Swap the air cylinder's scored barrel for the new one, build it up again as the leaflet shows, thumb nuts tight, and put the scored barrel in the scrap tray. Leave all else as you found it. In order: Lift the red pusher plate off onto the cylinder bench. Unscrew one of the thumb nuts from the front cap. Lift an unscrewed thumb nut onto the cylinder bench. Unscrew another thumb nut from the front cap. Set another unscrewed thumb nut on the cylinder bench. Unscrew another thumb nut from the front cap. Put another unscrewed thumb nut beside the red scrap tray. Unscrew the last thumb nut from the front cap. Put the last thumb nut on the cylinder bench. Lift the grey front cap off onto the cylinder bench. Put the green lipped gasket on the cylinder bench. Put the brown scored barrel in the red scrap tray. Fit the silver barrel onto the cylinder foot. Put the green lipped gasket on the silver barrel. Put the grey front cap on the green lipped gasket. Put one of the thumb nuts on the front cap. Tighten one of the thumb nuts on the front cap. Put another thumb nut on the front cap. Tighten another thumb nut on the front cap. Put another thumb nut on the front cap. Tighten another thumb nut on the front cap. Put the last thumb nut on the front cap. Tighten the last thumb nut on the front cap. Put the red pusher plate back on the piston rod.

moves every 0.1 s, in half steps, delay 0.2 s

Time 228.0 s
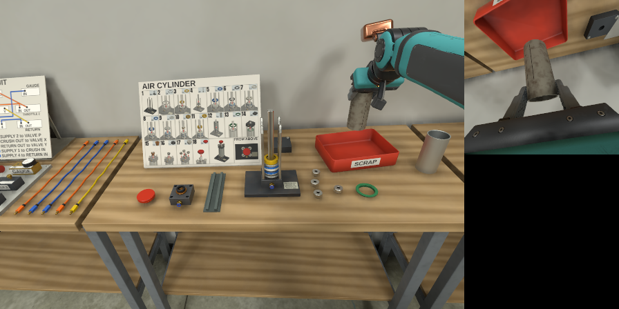C534 R590587436505572569400500507055

hold
hold
hold
hold
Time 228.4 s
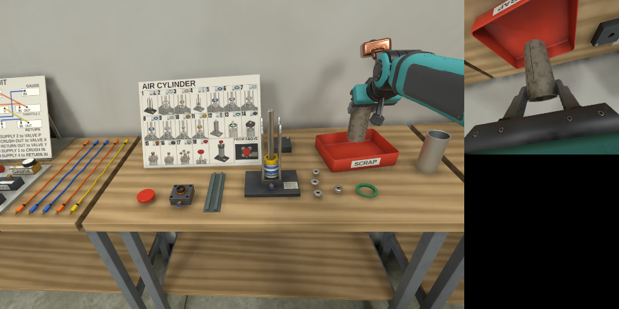C534 R590594436505572569400500507055

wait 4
R498496499
hold
hold
hold
R499520497
R499542497
R499564497
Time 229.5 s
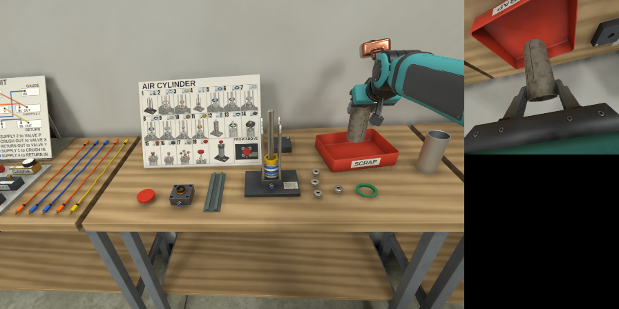C534 R590594436505572569400500507055

R499570497
R499560497
R499546497
R499530497
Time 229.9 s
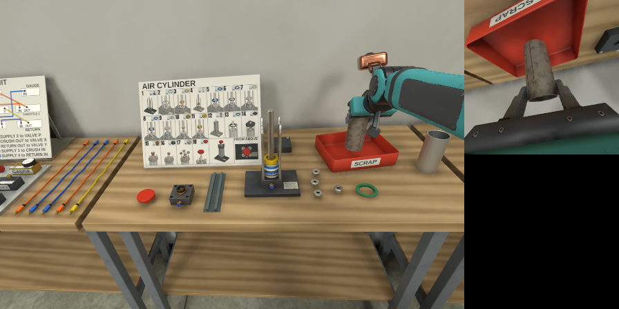C534 R590605436505572569400500507055

R499524497500502500519
hold
R501506498
hold
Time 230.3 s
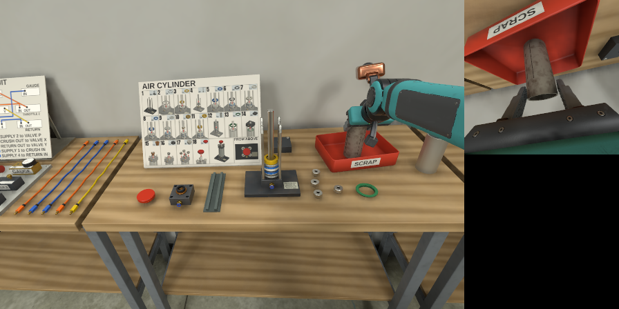C534 R590610436505572569400500508074

hold
hold
R499482483
R498468468
R497456459
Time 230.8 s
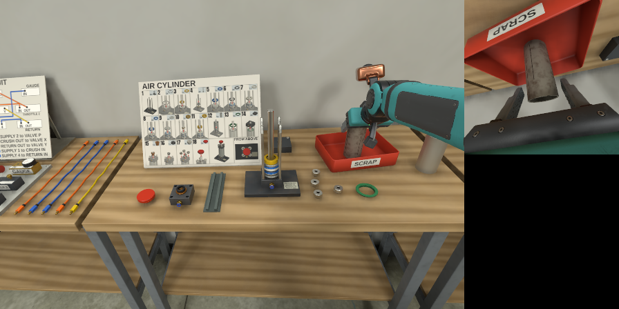C534 R590610436506572569400500508074

R502458457500500500503
R520466458
R544474454
R572480445
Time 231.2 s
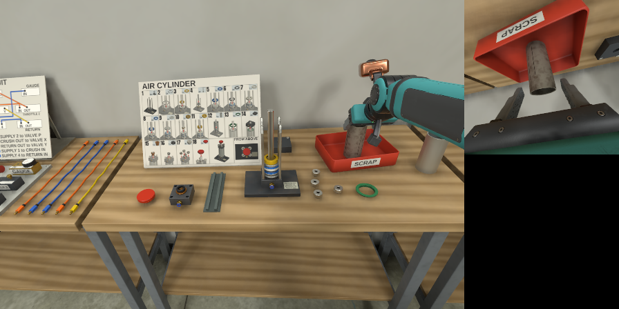C534 R590604430506572569400500508077

R593484437
R608486432
R615490428500500500500
R617490428
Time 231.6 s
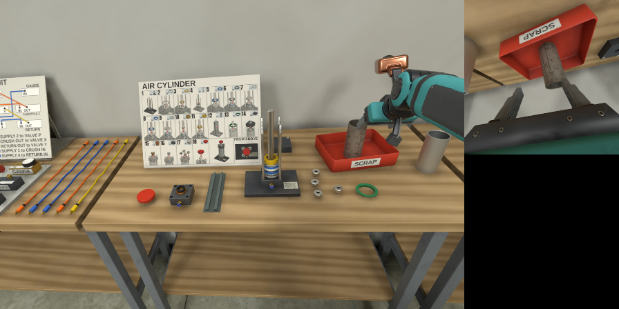C534 R601601422505572569400500508077

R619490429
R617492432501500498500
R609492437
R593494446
